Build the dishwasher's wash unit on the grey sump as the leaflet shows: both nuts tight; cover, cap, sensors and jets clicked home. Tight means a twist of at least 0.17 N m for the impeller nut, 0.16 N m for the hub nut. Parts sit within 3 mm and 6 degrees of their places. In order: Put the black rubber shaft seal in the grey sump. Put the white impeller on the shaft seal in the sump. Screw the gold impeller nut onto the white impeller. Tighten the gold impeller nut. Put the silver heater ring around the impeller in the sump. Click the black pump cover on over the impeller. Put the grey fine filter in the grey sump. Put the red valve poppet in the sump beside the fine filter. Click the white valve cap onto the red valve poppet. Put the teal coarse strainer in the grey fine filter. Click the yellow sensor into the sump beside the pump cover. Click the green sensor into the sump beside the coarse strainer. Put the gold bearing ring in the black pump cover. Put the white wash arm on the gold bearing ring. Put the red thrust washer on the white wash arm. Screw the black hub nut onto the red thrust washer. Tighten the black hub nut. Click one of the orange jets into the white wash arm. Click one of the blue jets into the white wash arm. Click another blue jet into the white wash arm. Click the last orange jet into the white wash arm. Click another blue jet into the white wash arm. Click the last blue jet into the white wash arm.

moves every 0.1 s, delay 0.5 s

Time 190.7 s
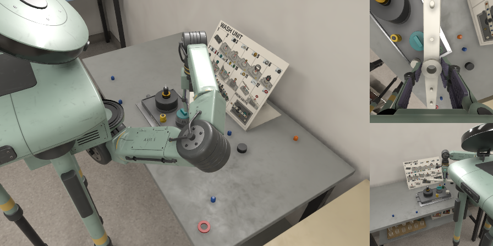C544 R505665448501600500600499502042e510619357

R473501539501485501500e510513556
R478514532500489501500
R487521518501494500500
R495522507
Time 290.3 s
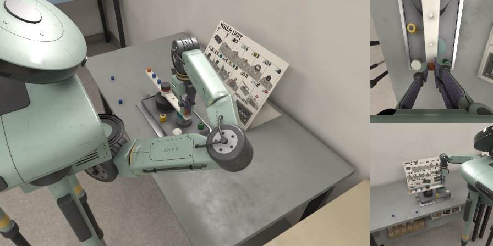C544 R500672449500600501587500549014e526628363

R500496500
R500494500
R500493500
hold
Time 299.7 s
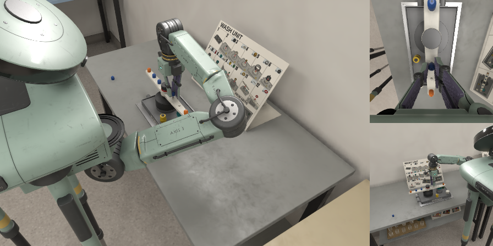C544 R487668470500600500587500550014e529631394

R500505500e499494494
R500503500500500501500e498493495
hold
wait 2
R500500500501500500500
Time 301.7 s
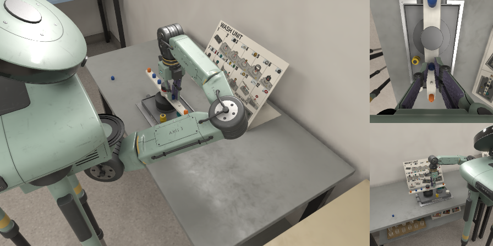C544 R487672470500600501587500550014e528629391

hold
hold
R500500500
R500501500500500500514
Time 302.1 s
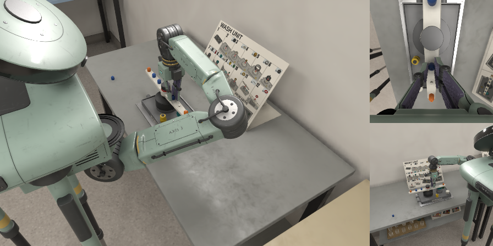C544 R487672470500600500587500550014e528629391

R500501500500500500510
hold
hold
R500498500
R500489500
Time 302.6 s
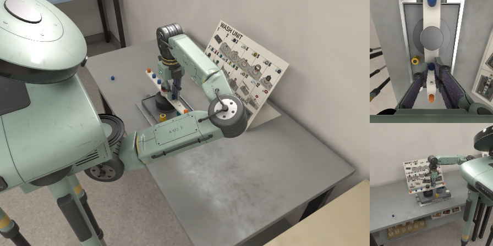C544 R487672470500600500587500550014e528628392

R499477501
R494465506
R486459512500500500508
R475467523
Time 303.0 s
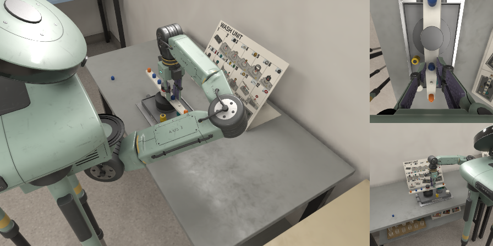C544 R487672470500600500587500550024e528629392

R466480532
R462492537
R460498538
R461500537e479502548
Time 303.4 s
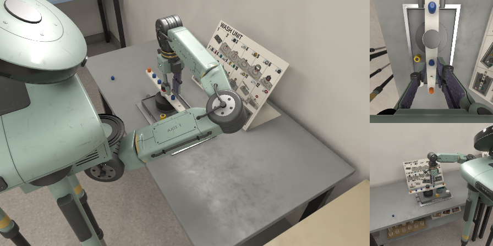C544 R486663471500600500587500550024e526624393

R460500538e478510551
R461501537e474506546
R460501537
R460501538
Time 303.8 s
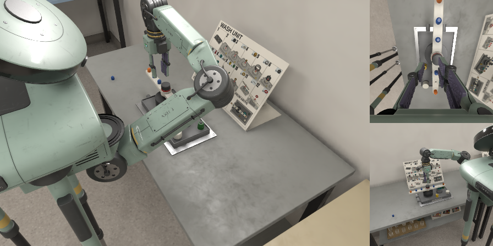C544 R473653484500600499587500550032e518615410

R461501538
R461501538
R460500538
R460501538
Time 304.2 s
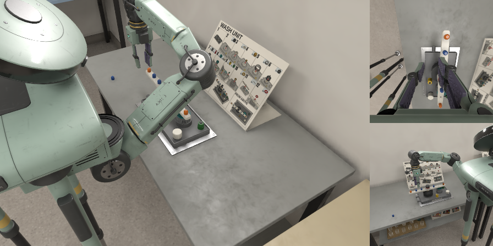C544 R456652500500600499587500550032e507616431

R461502537
R461505538
R463511536
R470525529
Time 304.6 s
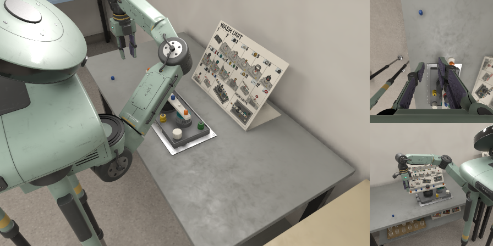C544 R438652517500600499587500550032e490616448

R478540522
R489551513
R497554505
R502556501
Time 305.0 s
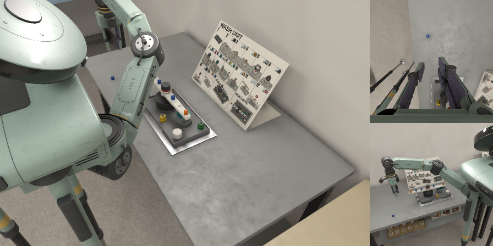C544 R421653533500600499587500550032e466619461

R502551500
R500542500
R500528500
R500514500
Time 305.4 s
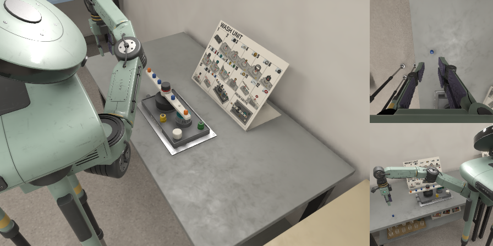C544 R410668543501600499587500550032e454628467

hold
hold
hold
R501505500
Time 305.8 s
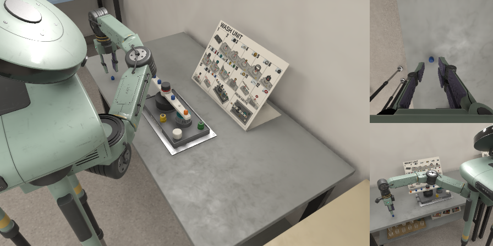C544 R411690543501600500587499550032e461637469

R501511500
R500514500
R500512500
R500508500
R500504500
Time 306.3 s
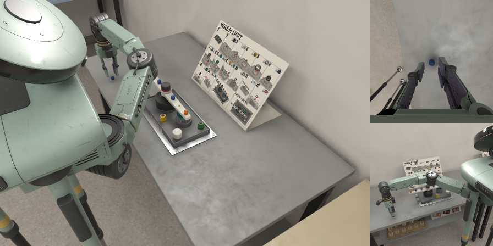C544 R410694543501600500587500550032e462639469

hold
hold
R500500500500500501477
hold
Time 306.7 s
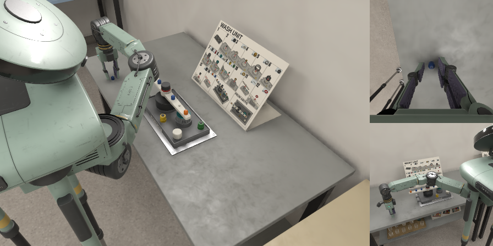C544 R411699543501600500587500550032e463641469

hold
hold
hold
hold
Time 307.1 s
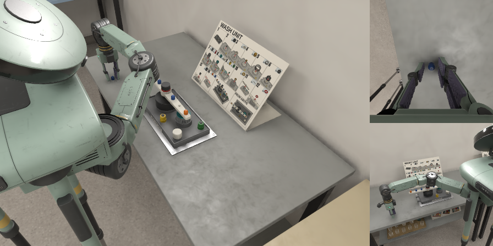C544 R411700543501600500587500550032e463642469

hold
hold
hold
R500500500500500500494
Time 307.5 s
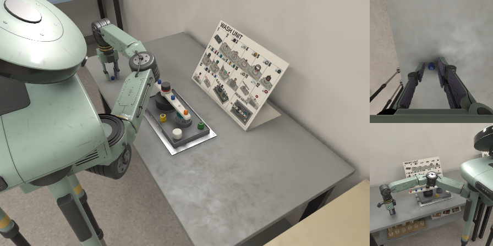C544 R411700543500600500587500550030e464642469

R500499500
R500491500500500500504
R500483500
R500479500
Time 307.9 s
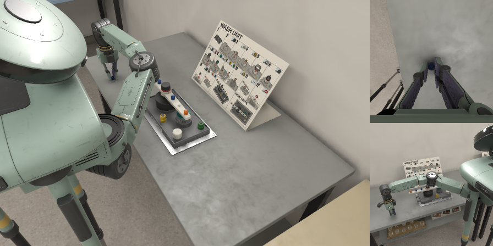C544 R411700543500600500587500550014e464642469

R500482500
R500490500
hold
R500500500
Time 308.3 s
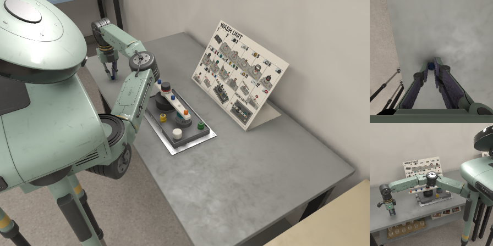C544 R411698543500600500587500550014e463641469

hold
R500499499
R502493495
R506487488
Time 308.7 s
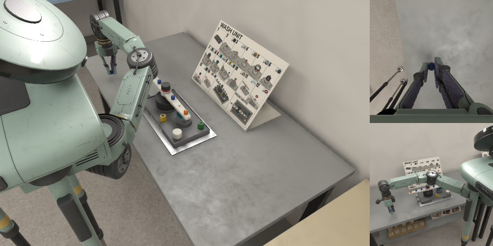C544 R411691543500600500587500550014e462638469

R511486474
R516487461
R519488454
R519488452
R519488451
R520488452
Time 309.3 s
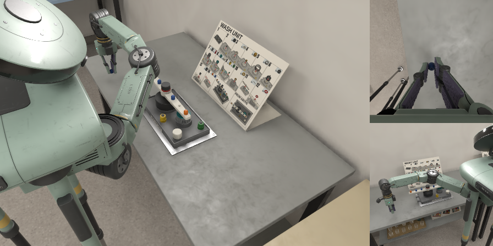C544 R412688540500600500587500550014e465636468

R522488453
R525487454
R528487456
R530487459
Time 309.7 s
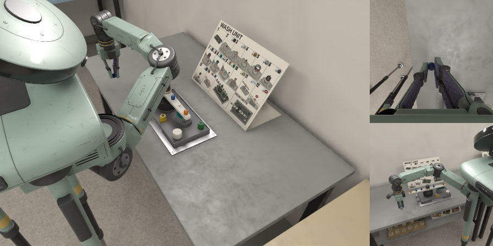C544 R419683522500600501587499550014e484629458

R534487462
R537487465
R539488468
R542487470
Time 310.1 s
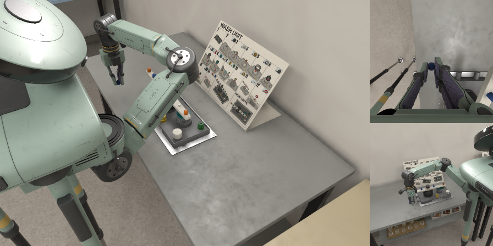C544 R430677499500600501587500550014e503623440

R546487473499499499500e523508458
R547487476e520511460
R547488479
R548488481
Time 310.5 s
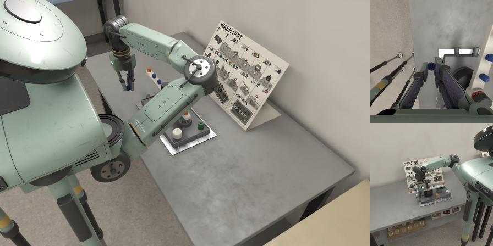C544 R443672484499600501587500550014e513622427

R549488481
R548490481e504495455
R544496483e502495459
R536503486e503504469
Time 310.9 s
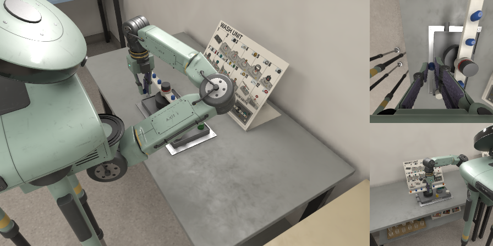C544 R462666472500600501586500551014e523625408

R522513491e501504478
R510518496e498496484
R503513499e498495492
R500506500e499498497
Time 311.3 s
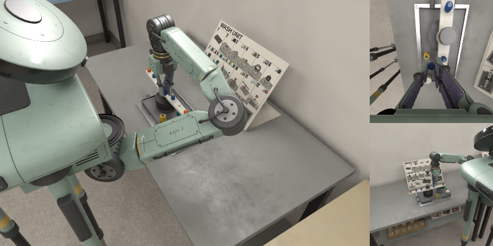C544 R483662464500600500586500551014e528627390

hold
hold
hold
R500503500499501500500
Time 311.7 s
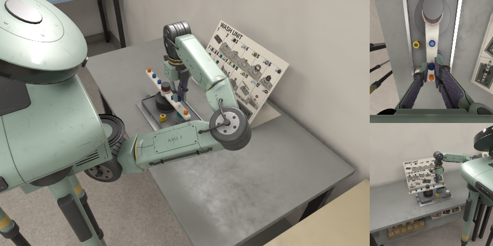C544 R494666459500600500586500551014e528628379

R500506499
R499505499499500500500
hold
hold
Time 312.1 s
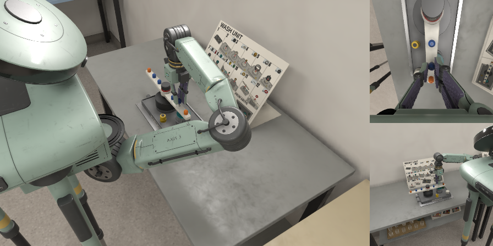C544 R494668459500600500586500551014e528627378

hold
R500501500501500499500
R500502500
R500504500501500500500
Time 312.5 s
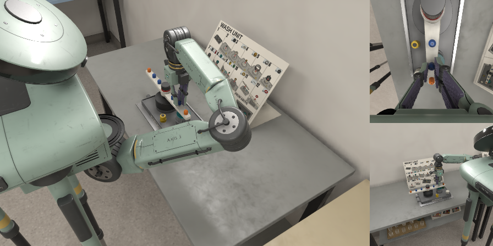C544 R493669459500600499586501550014e528627379

R500506500
hold
hold
hold
R500496500
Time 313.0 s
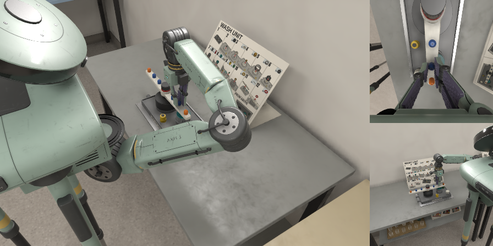C544 R493670459501600500586499550014e528627378

R500493500500500501500
R500495500
hold
hold
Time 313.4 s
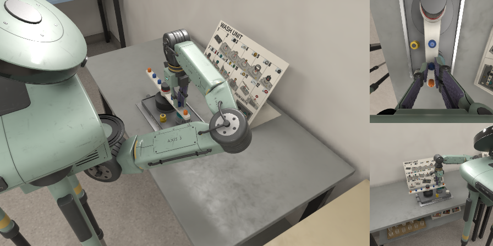C544 R493671459501600500586499550014e528628378

R501501500501500500500
R501502500
R501504500501500500500
R500506500
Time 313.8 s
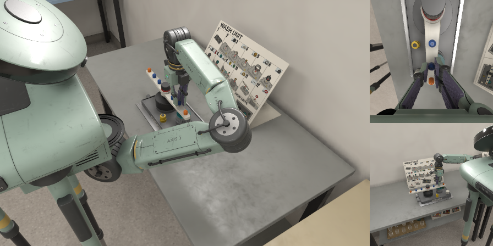C544 R493669459500600500586500550014e528628378

hold
hold
hold
R500496500499500500500
R500493500
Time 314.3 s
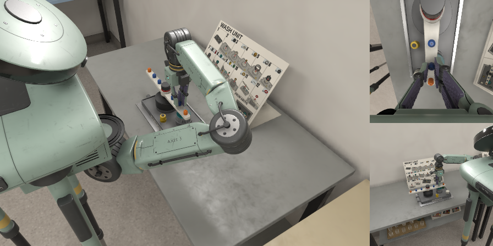C544 R494670459500600501586500550014e528629377

R500495500499500500500
hold
hold
hold
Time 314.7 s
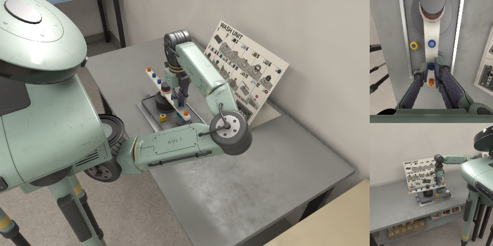C544 R494671459500600501586499550014e529629377

hold
hold
hold
hold
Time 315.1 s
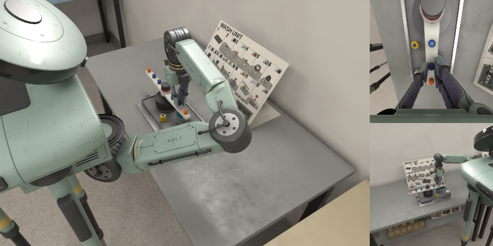C544 R494669459500600500586500550014e528628378

hold
R499501500500500499500
R499502500500500498500
R499504500
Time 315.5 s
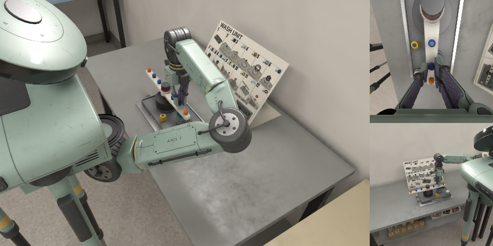C544 R494669459500600500586500550014e528628378

R499505500
R500504500
hold
hold
hold
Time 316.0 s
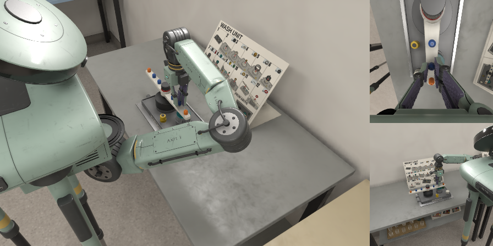C544 R493670459501600500586499550014e528627378

R500503500
R500506500500500501500
R500505500
R500502500500500501500
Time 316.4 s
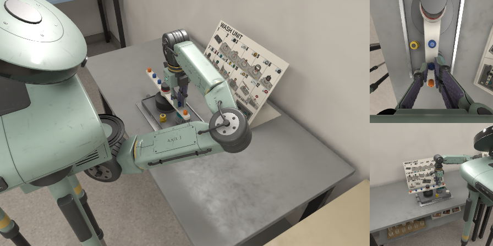C544 R493671459502600500586499550014e528628378

R500497500
R500493500
hold
R500498500
hold
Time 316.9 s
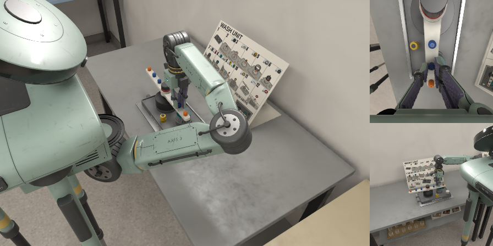C544 R493673459500600500586499550014e529629378

hold
R500501500500499500500
R501503500
hold
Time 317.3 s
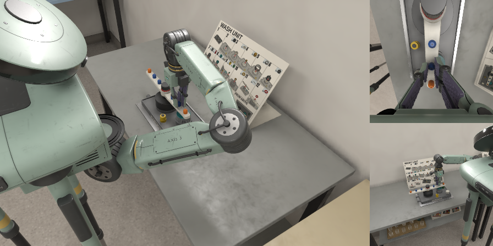C544 R493671459500600500586500550014e528628378

hold
hold
R500500500500500500515
R500500500500500500510
hold
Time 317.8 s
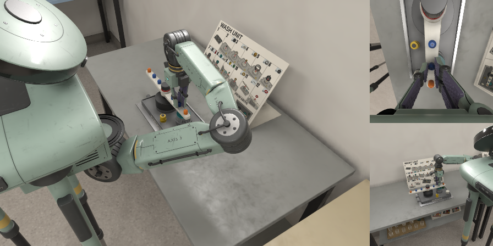C544 R493672459500600500586500551014e528629378

hold
R500496500
R500488500
R500476500500500500536
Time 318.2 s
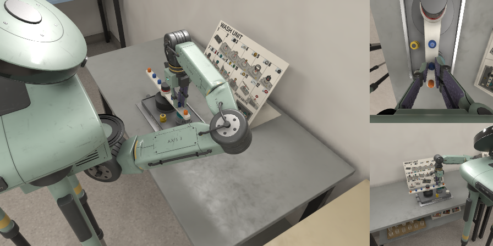C544 R493672459500600500586500551019e529629378

R500464500
R500458500
R500457500
R499463500
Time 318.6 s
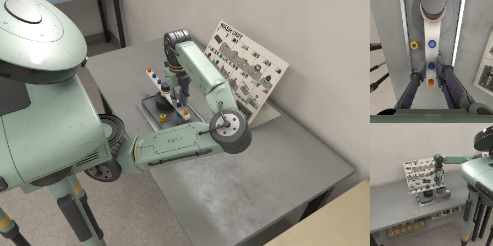C544 R494670459500600500586500551024e528629378

R499473501
R500485501
R501494500
hold
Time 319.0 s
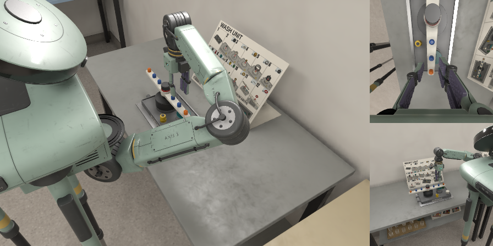C544 R494655459500600500586500551038e526622379

hold
hold
hold
hold
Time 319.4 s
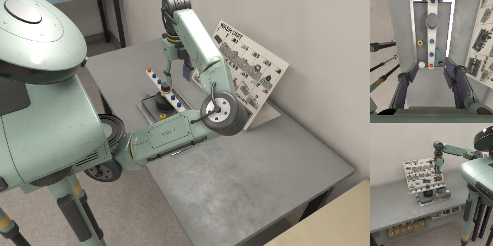C544 R493644459500600500586500551060e523617381

hold
hold
hold
hold
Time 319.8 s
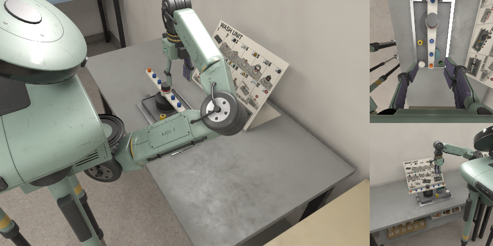C544 R494644459500600500586500551060e523616381

hold
hold
hold
hold
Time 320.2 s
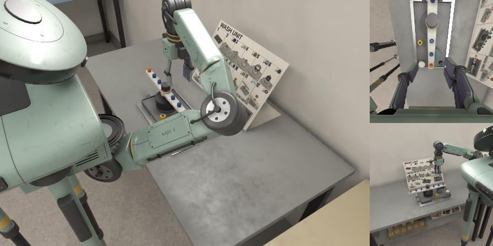C544 R494644459500600500586500551060e523616381

done
